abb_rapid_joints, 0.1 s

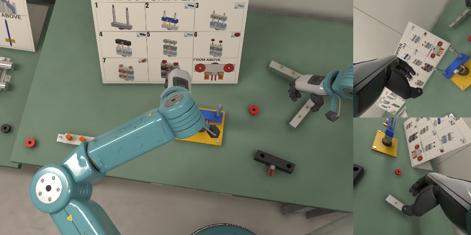R joints 74 57 -76 106 71 -66 14, 484 -251 923, -19 -14 -97, 80 55 -24, 42, tips 15 19 124, 21 77 126, 4 75 125. L joints 86 33 -67 115 49 -98 44, 515 130 1081, 11 26 -96, -94 35 -1, 40, tips 16 -19 124, 22 -75 126, 4 -75 125. Torso joints 317. Base. Camera 174 193 1960, 31 -7 -95, -20 -98 1
T_ROB_R: MoveAbsJ [74.2,57.1,-75.7,105.7,71.4,-66.1,14.0], vmax, fine, tool0;
T_ROB_R: g_MoveTo 42.1;
T_ROB_R: Set_thumb [15.1,18.9,124.4];
T_ROB_R: Set_index [20.8,76.9,125.6];
T_ROB_R: Set_middle [4.3,75.0,125.4];
T_ROB_L: MoveAbsJ [86.5,33.1,-67.1,115.0,48.8,-98.1,44.0], vmax, fine, tool0;
T_ROB_L: g_MoveTo 40.5;
T_ROB_L: Set_thumb [15.5,-19.1,124.4];
T_ROB_L: Set_index [21.7,-74.6,125.6];
T_ROB_L: Set_middle [4.0,-74.5,125.5];
Set_torso [317.5];
Set_base [0.0,0.0,0.0];

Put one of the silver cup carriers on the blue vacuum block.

T_ROB_R: MoveAbsJ [71.6,58.2,-77.1,102.7,72.2,-62.5,7.9], vmax, fine, tool0;
T_ROB_R: g_MoveTo 24.5;
T_ROB_R: Set_thumb [15.5,27.8,122.6];
T_ROB_R: Set_index [20.8,70.0,124.6];
T_ROB_R: Set_middle [4.3,71.6,124.8];
T_ROB_L: MoveAbsJ [86.4,33.1,-67.1,115.0,48.8,-98.1,44.0], vmax, fine, tool0;
T_ROB_L: g_MoveTo 40.7;
T_ROB_L: Set_thumb [15.7,-18.7,124.4];
T_ROB_L: Set_index [21.6,-74.7,125.6];
T_ROB_L: Set_middle [4.1,-74.6,125.4];
